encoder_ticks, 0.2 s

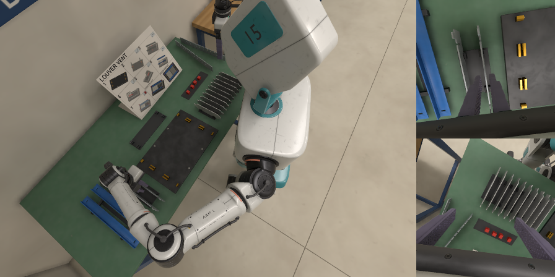R joints 16 111 7 117 -61 101 -152, 304 -407 243, 0 0 -100, 0 100 0, 128. L joints 113 48 -124 85 -73 76 11, 517 331 70, 0 -1 -100, -32 -95 1, 18. Torso joints 361. Base. Camera 133 359 929, 16 -36 -92, -97 -25 -7
2234,3311,2127,3379,1359,3196,319,128,3334,2599,641,3015,1222,2913,2177,18,361,0,0,2048

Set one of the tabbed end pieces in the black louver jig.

2235,3310,2127,3380,1359,3196,319,128,3332,2600,638,3022,1213,2905,2184,18,361,0,0,2048
